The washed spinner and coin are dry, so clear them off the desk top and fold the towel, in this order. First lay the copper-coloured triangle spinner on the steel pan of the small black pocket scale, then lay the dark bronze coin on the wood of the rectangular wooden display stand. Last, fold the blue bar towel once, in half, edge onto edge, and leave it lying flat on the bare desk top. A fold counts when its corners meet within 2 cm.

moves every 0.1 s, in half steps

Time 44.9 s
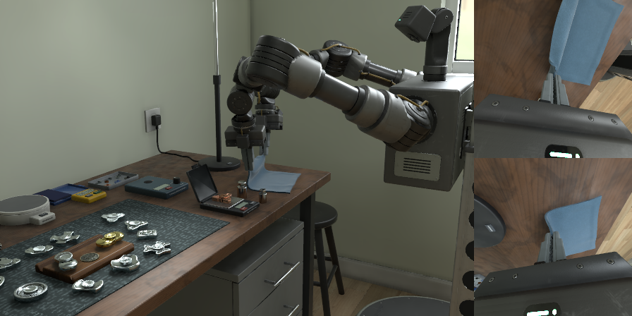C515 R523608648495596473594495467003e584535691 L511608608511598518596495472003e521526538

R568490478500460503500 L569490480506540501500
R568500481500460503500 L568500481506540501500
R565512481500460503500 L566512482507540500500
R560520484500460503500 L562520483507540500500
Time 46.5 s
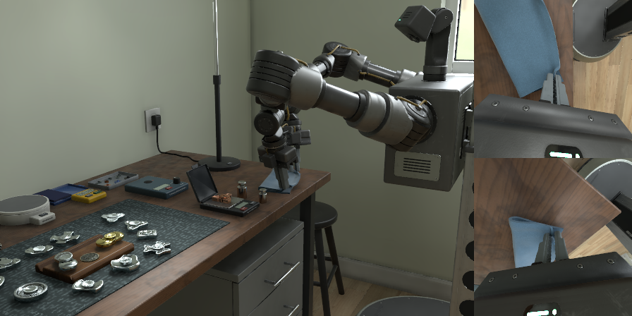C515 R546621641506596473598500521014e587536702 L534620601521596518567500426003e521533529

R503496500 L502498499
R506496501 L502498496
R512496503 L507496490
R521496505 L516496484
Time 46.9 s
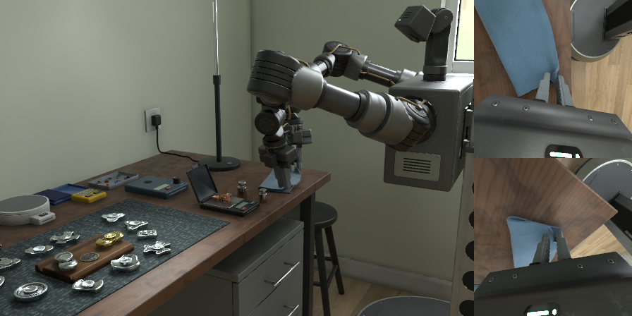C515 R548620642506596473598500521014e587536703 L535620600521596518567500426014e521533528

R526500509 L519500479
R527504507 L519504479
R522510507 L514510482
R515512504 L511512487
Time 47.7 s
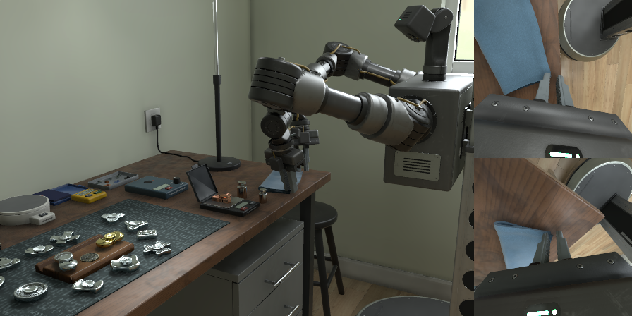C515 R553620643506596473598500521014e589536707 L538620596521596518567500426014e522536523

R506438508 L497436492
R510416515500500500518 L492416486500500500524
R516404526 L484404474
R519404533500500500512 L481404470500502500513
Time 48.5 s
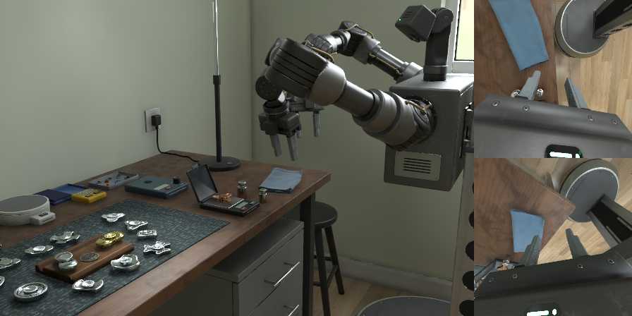C515 R558594650506596473598500522050e601519712 L534594588521596519566500425050e531527513

hold
hold
hold
hold
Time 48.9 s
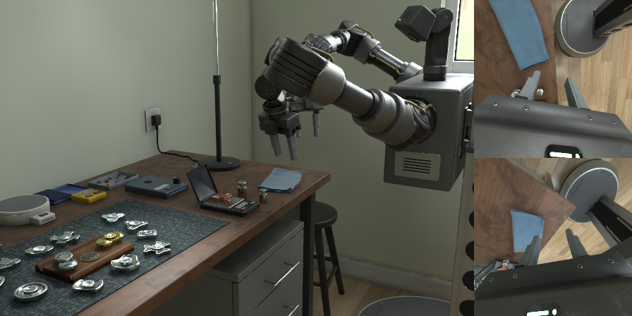C515 R557594651506596473598500522050e601519712 L534594588521596519566500425050e531527513

hold
hold
hold
R500500500
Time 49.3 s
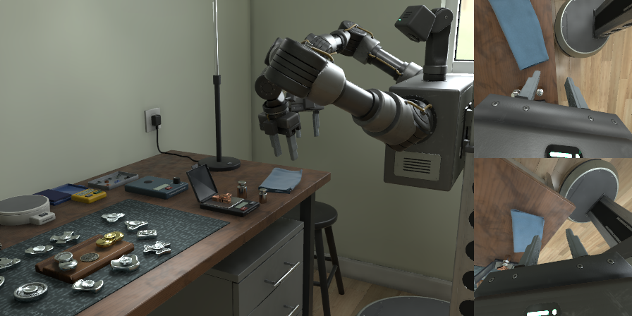C515 R557594651506596473598500522050e601519712 L534594588521596519566500425050e531527513

L500500500
hold
hold
hold
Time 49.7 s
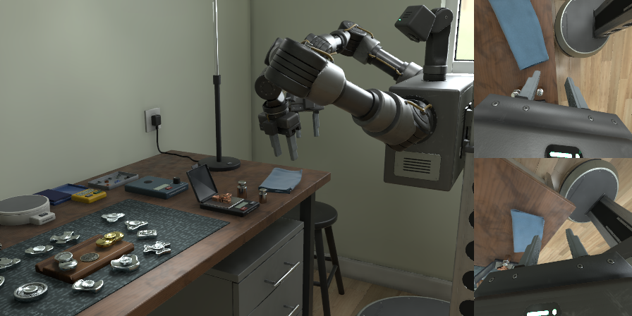C515 R557594651506596473598500522050e601519712 L534594588521596519566500425050e531527513

hold
hold
hold
hold
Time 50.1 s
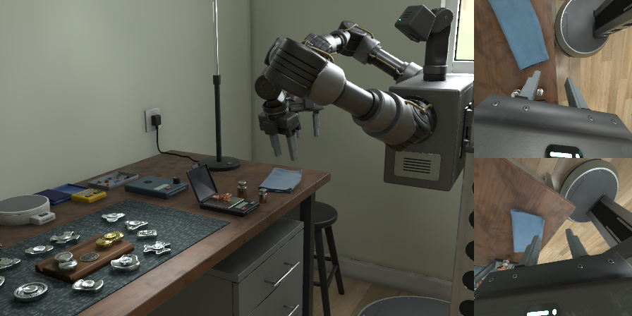C515 R557594651506596473598500522050e601519712 L534594588521596519566500425050e531527513

done
